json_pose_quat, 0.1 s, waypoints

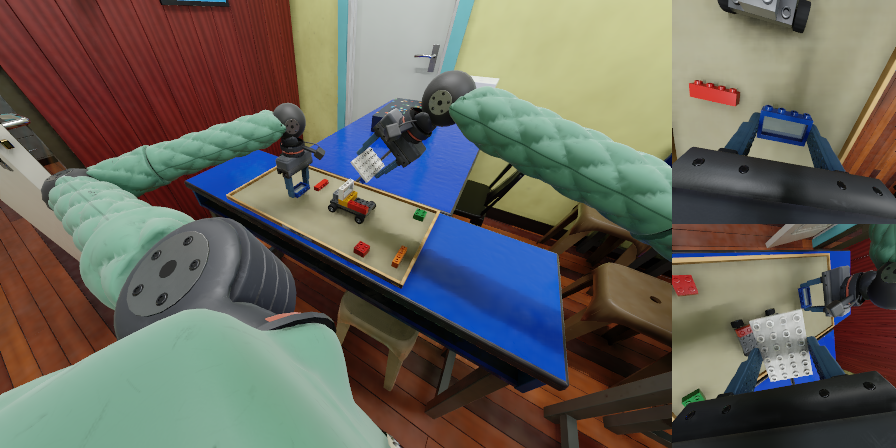R 476 449 949, -24 60 -76, -28 71 64, 63. L 361 650 805, 0 -2 -100, -93 -37 0, 63. Camera 105 75 1219, 42 60 -68, 82 -58 0
{"right": {"position": [0.476, 0.449, 0.949], "rotation": [0.066, 0.174, -0.923, -0.337], "gripper": 0.063}, "left": {"position": [0.361, 0.650, 0.805], "rotation": [0.006, 0.826, -0.563, 0.007], "gripper": 0.063}}

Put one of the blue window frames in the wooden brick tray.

{"right": {"position": [0.476, 0.448, 0.948], "gripper": 0.053}, "left": {"position": [0.360, 0.651, 0.785], "rotation": [0.000, 0.826, -0.564, -0.001], "gripper": 0.056}}
